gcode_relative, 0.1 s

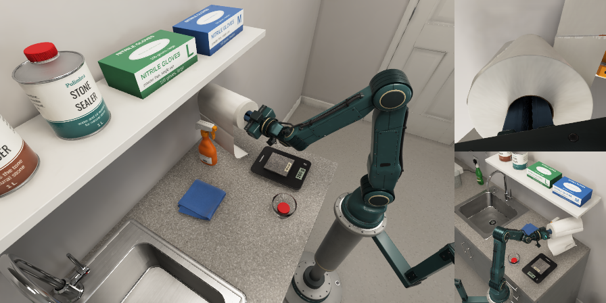R 349 -373 256, 47 -88 -11, 77 46 -44, 7. Camera 546 331 819, -13 -67 -73, -97 23 -4

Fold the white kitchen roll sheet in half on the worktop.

G91 G1 X1.8 Y1.8 Z-6.0 A0.0 B0.0 C0.0 S26.0
